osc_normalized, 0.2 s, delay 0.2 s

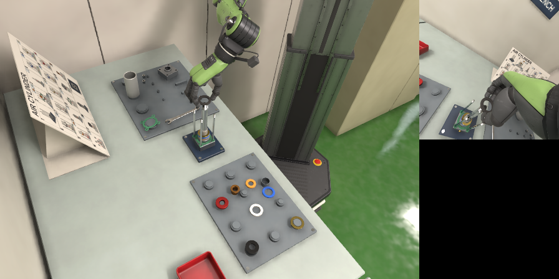R 398 -384 207, -1 0 -100, 49 -87 0, 34, tips 14 22 124, 24 71 126, 6 71 125, -10 41 62. Base. Camera 1102 -273 881, -63 -8 -77, -16 99 3

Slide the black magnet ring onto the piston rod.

[0.000, -0.001, -0.116, 0.002, -0.003, 0.105, 0.61, 0.000, 0.000, 0.000, 0.000, 0.000, 0.000, 0.000, 0.000, 0.000, 0.000, 0.000, 0.000, 0.000, 0.000, 0.000]
